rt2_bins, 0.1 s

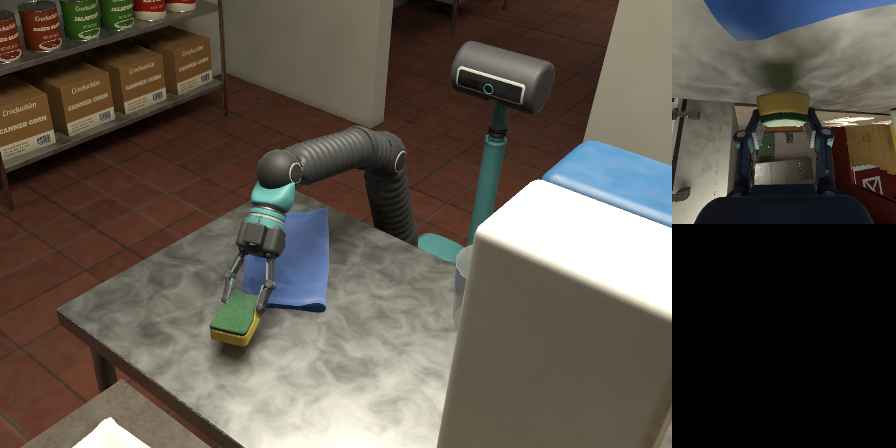R 717 100 971, 67 27 -69, -38 93 -1, 49. Camera 1377 789 1769, -66 -50 -56, -63 78 4

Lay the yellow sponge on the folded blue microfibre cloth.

0 111 121 129 129 128 134 130
